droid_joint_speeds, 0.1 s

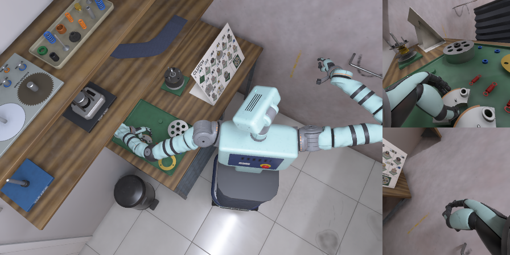R joints 44 108 -27 132 87 -59 71, 440 -316 1163, 26 2 -97, 96 9 26, 0, tips 28 65 80, 24 92 102, 4 34 54. L joints -25 57 30 55 142 -118 -45, 98 617 821, -28 -30 -91, -82 57 6, 37, tips 13 -14 105, 20 -63 106, 5 -64 105. Torso joints 291. Base. Camera -359 153 2351, 33 12 -93, 12 -99 -8

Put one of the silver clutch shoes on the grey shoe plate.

[0.00, 0.00, 0.00, 0.00, 0.00, 0.01, 0.00, 1.00, 0.000, 0.000, 0.000, 0.000, 0.000, 0.000, 0.000, 0.000, 0.000, -0.02, 0.00, 0.01, 0.00, 0.01, -0.01, 0.00, 0.62, 0.000, 0.000, 0.000, 0.000, 0.016, 0.000, 0.000, 0.011, 0.000, 0.000, 0.000, 0.000, 0.00]
